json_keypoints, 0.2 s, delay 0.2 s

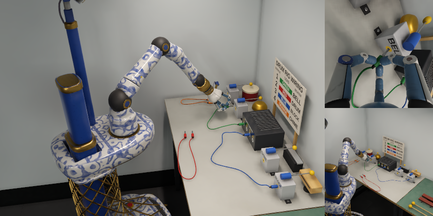R 694 -32 61, 58 -29 -76, -4 -94 32, 11, tips 0 -15 132, 10 5 131, -12 8 132. Base. Camera -485 -1413 1188, 41 75 -53, 86 -51 -6
{"arm": {"points": [624.1, 2.2, 151.8, 694.7, -17.5, 55.5, 693.4, -46.8, 65.6], "thumb": [0.0, -14.8, 132.4], "index": [9.9, 5.4, 130.8], "middle": [-11.8, 8.3, 131.7]}, "base": [0.0, 0.0, 0.000]}

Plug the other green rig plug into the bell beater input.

{"arm": {"points": [621.6, 0.1, 136.4, 695.0, -24.2, 43.6, 693.1, -51.4, 53.7], "thumb": [0.0, -13.6, 131.2], "index": [10.2, 6.4, 131.0], "middle": [-10.7, 5.4, 129.7]}}
